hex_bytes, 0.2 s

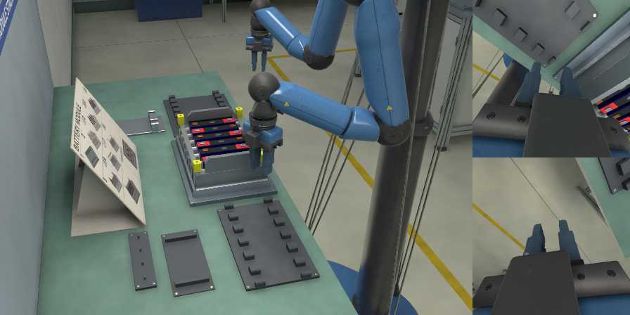R 86 778 1885, 0 100 0, -98 0 19, 24. L 66 755 1166, 0 100 1, -72 -1 69, 31. Base. Camera 895, 0 53 85, 100 0 0

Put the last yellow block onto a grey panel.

800800800800800800BF48427D1804806804799AAB800800800
